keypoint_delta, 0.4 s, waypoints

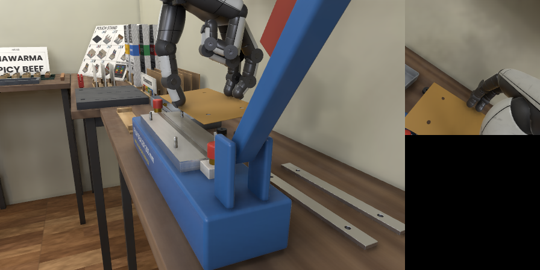R 8 82 489, 7 100 3, 93 -8 35, 74, tips 21 18 177, 34 111 178, 9 116 178, -15 61 79, -31 60 72. Base. Camera 205, 0 31 95, 100 0 0

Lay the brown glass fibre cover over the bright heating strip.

R482499467500495501474507488t501507500i500497500m500496500r500501500l501500500 B500500500
